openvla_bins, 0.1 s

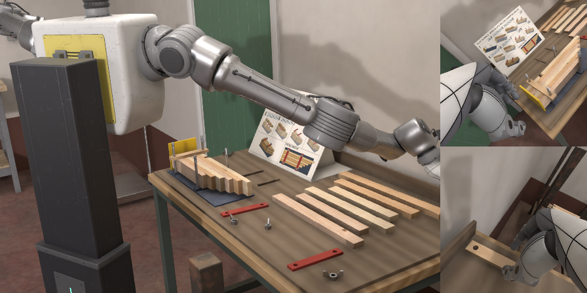R 644 162 1393, 28 86 42, 50 24 -83, 18, tips 15 26 134, 16 75 136, 6 47 80, -11 43 71. L -311 -189 1962, 9 97 21, -99 11 -11, 39, tips 14 -23 134, 24 -78 136, 7 -79 136, -11 -79 131. Base. Camera 716, -8 -95 -31

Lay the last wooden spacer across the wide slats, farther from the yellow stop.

129 129 128 127 129 129 44 128 128 128 128 128 128 128 128 128 128 128 128 128 128 128 128 128 128 98 128 128 128 128 128 128 128 128 128 128 128 128 128 128 128
